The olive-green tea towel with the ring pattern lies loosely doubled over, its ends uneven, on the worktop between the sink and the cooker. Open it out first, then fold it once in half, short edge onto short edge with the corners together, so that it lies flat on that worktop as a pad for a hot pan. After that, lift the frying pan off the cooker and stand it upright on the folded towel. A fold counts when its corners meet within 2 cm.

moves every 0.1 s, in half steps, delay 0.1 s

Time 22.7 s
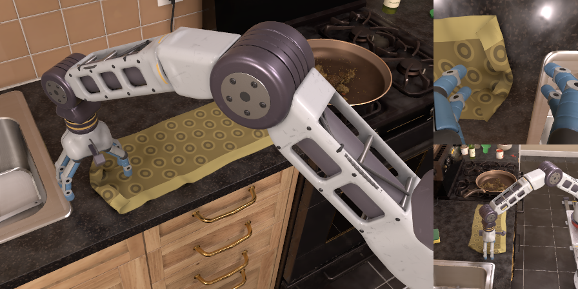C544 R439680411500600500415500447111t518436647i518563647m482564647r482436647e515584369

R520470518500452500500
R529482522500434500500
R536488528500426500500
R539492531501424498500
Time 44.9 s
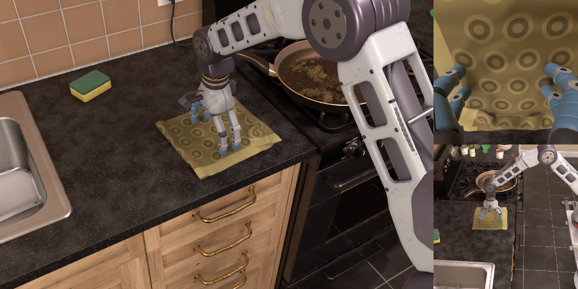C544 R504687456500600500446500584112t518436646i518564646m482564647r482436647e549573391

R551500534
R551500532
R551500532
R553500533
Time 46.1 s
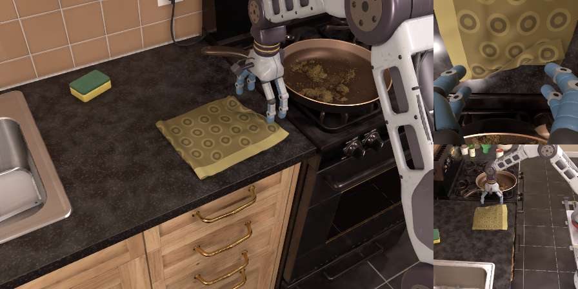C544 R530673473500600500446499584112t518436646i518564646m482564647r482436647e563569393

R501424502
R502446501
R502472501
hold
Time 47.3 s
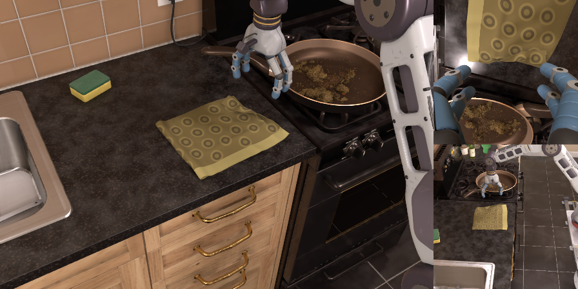C544 R527662471500600500418500558091t518446646i518554646m482555647r482446647e562567390

R486522490500436500500t500504500i500488500m500488500r500511500
R487524493500436500500t500505500i500488500m500489500r500512500
R493526494500436500500t500507500i500488500m500489500r500512500
R497526497500438500500t500508500i500495500m500490500r500505500
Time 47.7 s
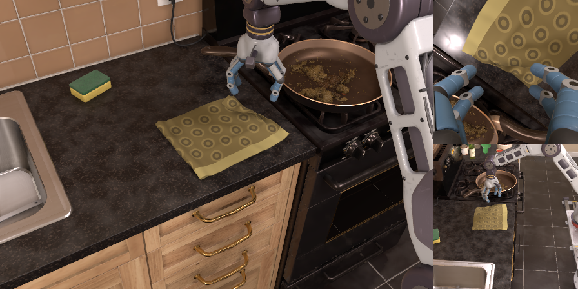C544 R525667469500600500401500516071t518453646i518540646m482542647r482459646e561568390

R502526501500438500500t500509500i500495500m500495500r500505500
R505528503500436500500t500509500m500496500r500504500
R509530504500436500500t500505500
R511530505500438500500t500505500r500502500
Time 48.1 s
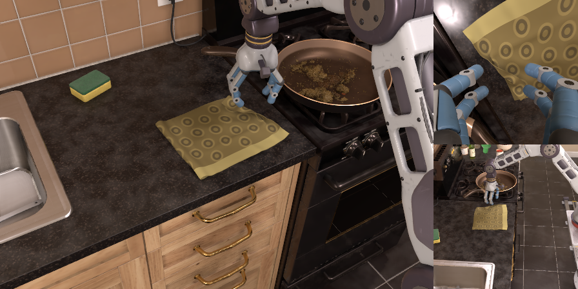C544 R525672470500600500404500471055t518463646i518534646m482534647r482466647e561570392

R511526505500442500500i500495499m500495499r500505499
R509522504500452500500t500507499i500488498m500488498r500512498
R506514502500470500500t500501500i500500501m500499500r500501500
Ri500504501m500504501r500496501
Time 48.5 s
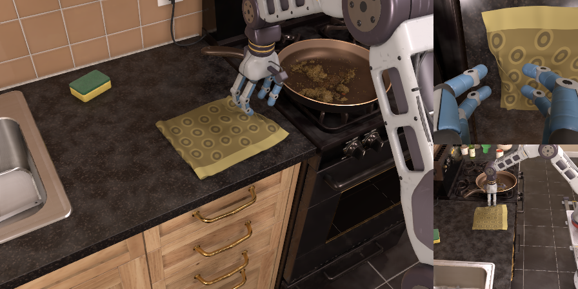C544 R527677470500600500420500440046t518468646i518529646m482529646r482471646e561571394

R500500500
Ri500503500
R500502500m500501500
R502512501500498500500
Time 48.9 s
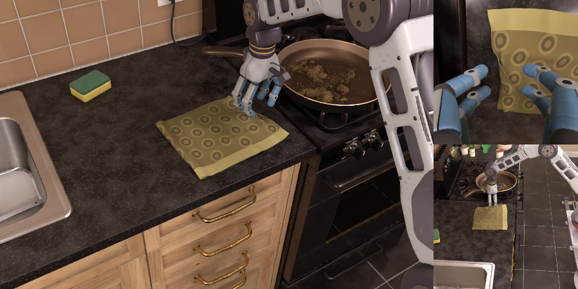C544 R527678471500600500423500436049t518467646i518533647m482533647r482468647e561571394

R501524502500496500500
R503532503500494500500
R502532501500494500500
R502532501500494500500
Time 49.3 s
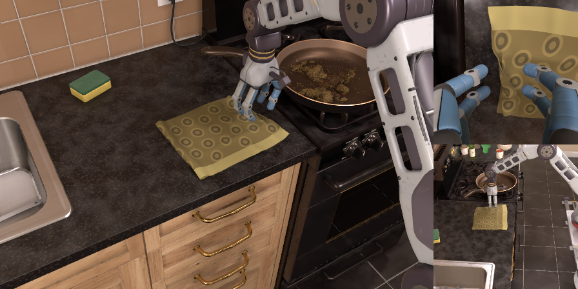C544 R528683471500600500425500433049t518467646i518533647m482533647r482467647e560573396

R502528501500494500500
R501516502
hold
R500500500
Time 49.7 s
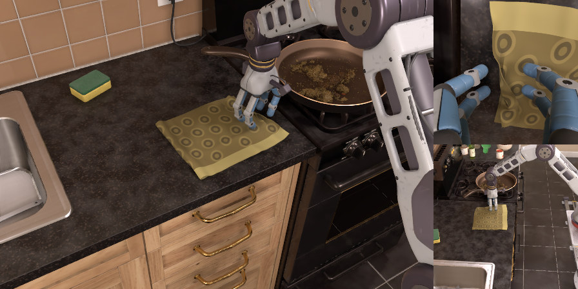C544 R528687471500600500428500431049t518467646i518533647m482533647r482467647e560575398

hold
Rt500501500i500498500m500498500r500502500
Rt500505500i500495500m500495500r500505500
hold
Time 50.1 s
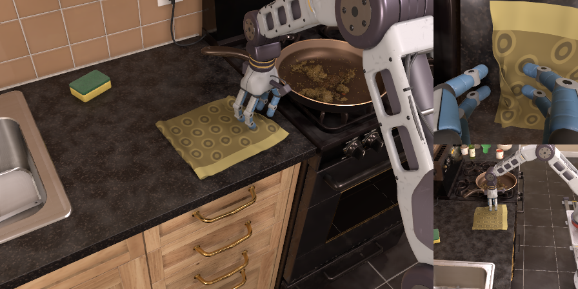C544 R528687471500600500428500431048t518468646i518532647m482532647r482468647e560575398

Rt500505500i500495500m500494500r500505500
Rt500504500i500495500m500494500r500505500
Rt500504500i500495500m500494500r500505500
Rt500504500i500495500m500494500r500505500
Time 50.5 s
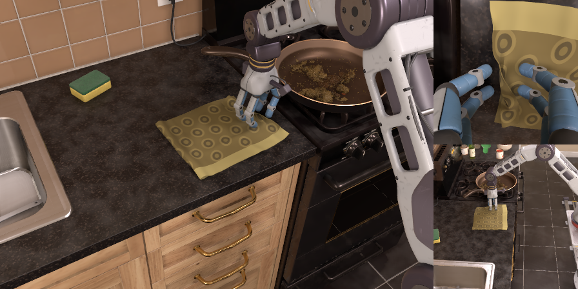C544 R528687471500600500428500431035t518475646i518525647m482524647r482475647e560575398

Rt500504500i500495500m500494500r500505500
Rt500504500i500495500m500494500r500505500
Rt500504500i500495500m500494500r500505500
Rt500504500i500495500m500494500r500505500
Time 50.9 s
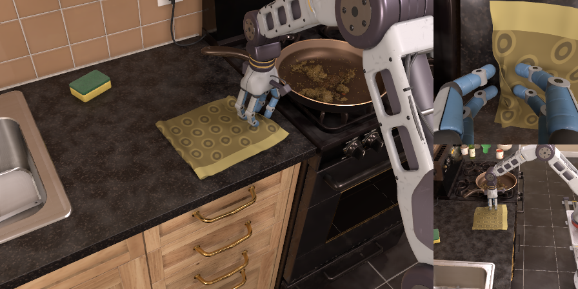C544 R528687471500600500428500431025t518479646i518520647m482518647r482480647e560575398

Rt500504500i500495500m500494500r500505500
Rt500504500i500495500m500494500r500505500
Rt500504500i500495500m500494500r500505500
Rt500504500i500495500m500494500r500505500
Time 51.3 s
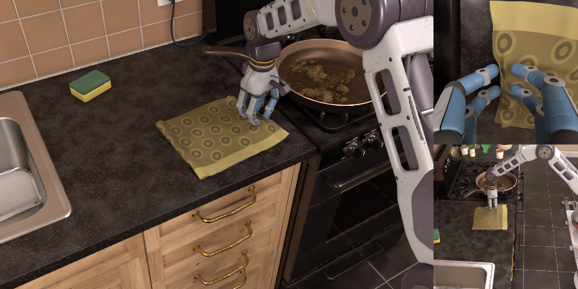C544 R528687471500600500428500431013t518484646i518514647m482511647r482486647e560575398

Rt500504500i500495500m500494499r500505500
Rt500504500i500495500m500494499r500506500
Rt500504501i500495500m500494500r500506500
Rt500504500i500495500m500495500r500506499
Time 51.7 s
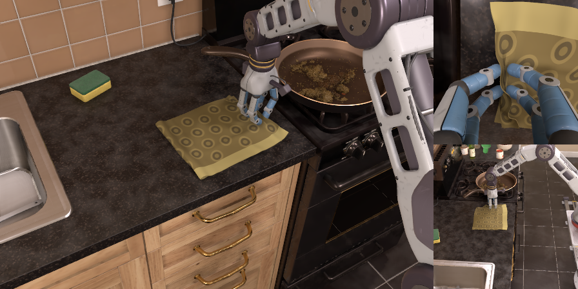C544 R528687471500600500428500431003t518489647i518509647m482506647r482490648e560575398

Rt500505500i500495500m500494499r500508499
Rt500506499i500494499r500509498
Ri500493499m500496498r500504498
Rt500503498i500496498m500494497r500507497
Rt500515493i500478489m500476488r500524488
Rt500527484i500463475m500462474r500540474
Rt500535477i500454463m500453461r500549461
hold
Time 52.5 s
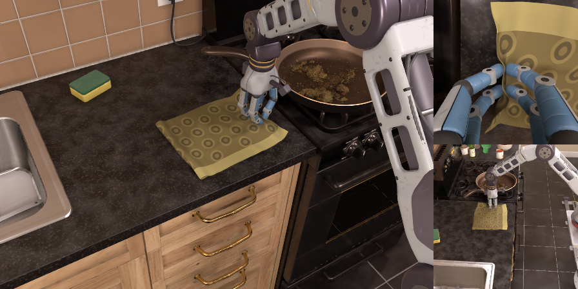C544 R528687471500600500427500431000t518491647i518507648m482506648r482490648e560575398

hold
hold
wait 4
R496488499
R493476496
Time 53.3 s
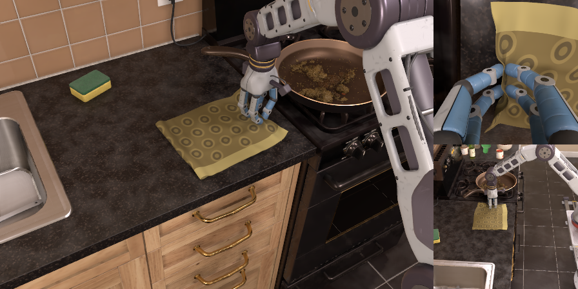C544 R528687471500600500428500431000t518491647i518506647m482506648r482491648e560574397

R486468492
R480468489
R472468482
R465470476
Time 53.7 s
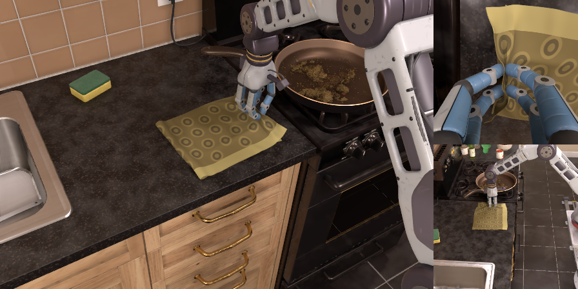C544 R525681469500600500427500431000t518491647i518506647m482506648r482491648e559572394

R466476479
R475484485
R486492492
hold
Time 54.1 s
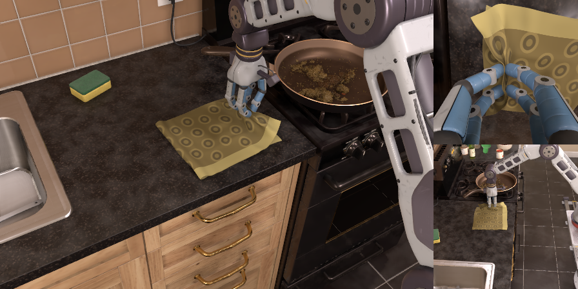C544 R519677466500600500428500431000t518491647i518506647m482506648r482491648e557570391

hold
hold
hold
hold
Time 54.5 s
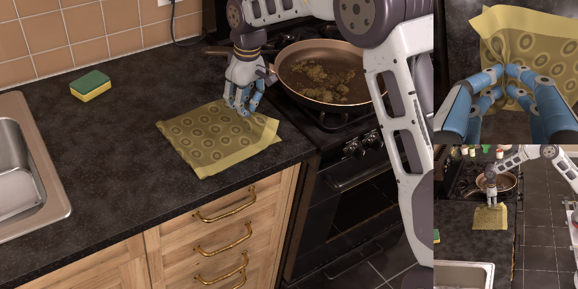C544 R519676465500600500428500431000t518491647i518506647m482506648r482491648e557570391

hold
R484498490
R464496478
R439492463
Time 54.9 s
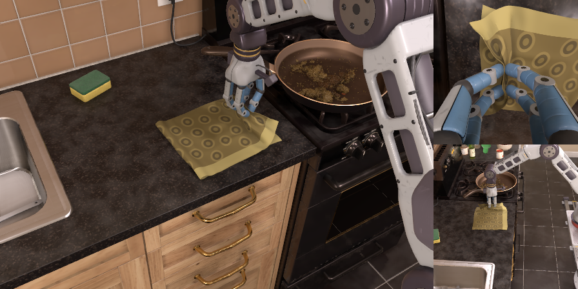C544 R518676465500600500427500431000t518491647i518506647m482506648r482491648e557570391

R425490453
R415488446
R415490446
R413492446
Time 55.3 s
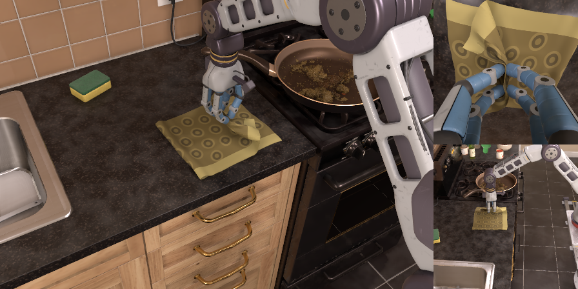C544 R504674456500600500428500431000t518491647i518506647m482506648r482491648e550569386

R413494446
R413496446
R415498446
R413502446
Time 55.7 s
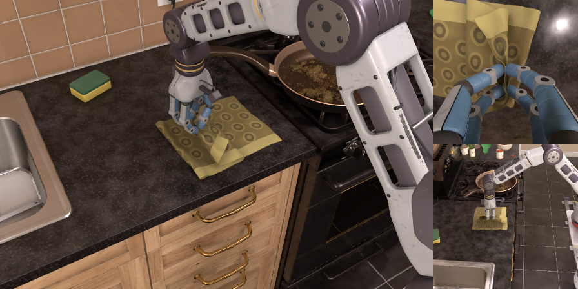C544 R484673443500600500427500431000t518491647i518506647m482506648r482491648e540570380

R413502446
R413502446
R415500446
R412502448
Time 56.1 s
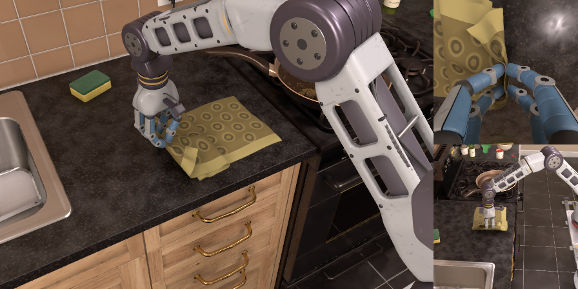C544 R468673433500600500428500431000t518491647i518506647m482506648r482491648e533573377

R413500446
R413502446
R415500446
R416502449
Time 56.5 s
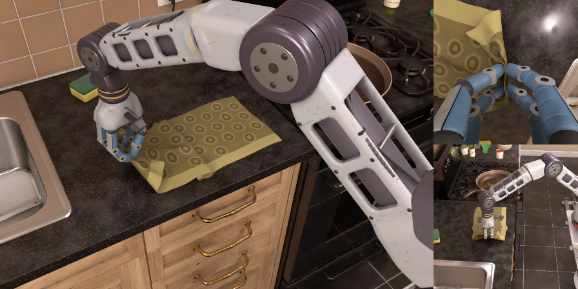C544 R448673421500600500428500431000t518491647i518506647m482506648r482491648e521580371

R420502450
R437500458
R454500471
R477500486
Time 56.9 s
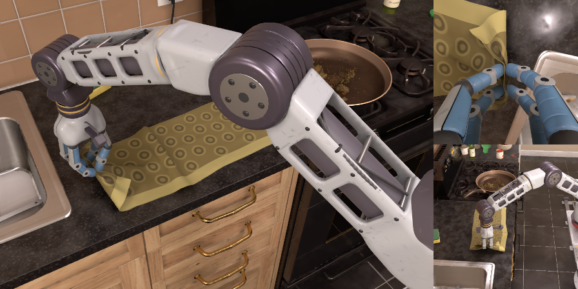C544 R435673412501600500428500431000t518491647i518506647m482506648r482491648e514586369

hold
R500500500
hold
hold
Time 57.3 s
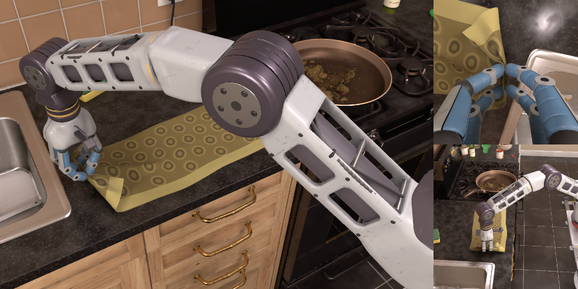C544 R432673410500600500428500431000t518491647i518506647m482506648r482491648e513587368

hold
hold
hold
hold
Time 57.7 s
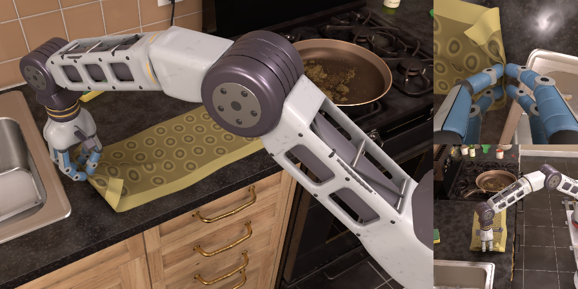C544 R432674410500600500428500431000t518491647i518506647m482506648r482491648e513587368

hold
hold
hold
hold
